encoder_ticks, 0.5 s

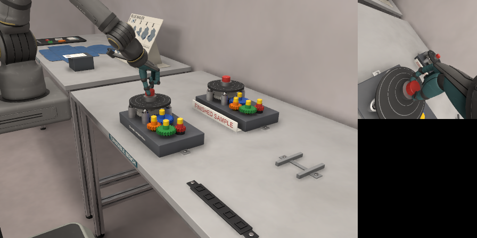R joints 78 19 39 121 42 27 -90, 411 -195 129, 0 0 -100, 98 20 0, 8, tips -1 23 105, 25 50 105, 5 38 58. Torso joints 576. Base. Camera -36 -1094 457, 48 78 -40, 85 -53 0
2941,2269,2492,3430,2522,2356,1023,8,-1,23,105,25,50,105,5,38,58,576,0,0,2048

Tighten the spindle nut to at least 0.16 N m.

2940,2270,2492,3430,2522,2355,1023,0,14,31,102,15,45,102,5,38,57,576,0,0,2048
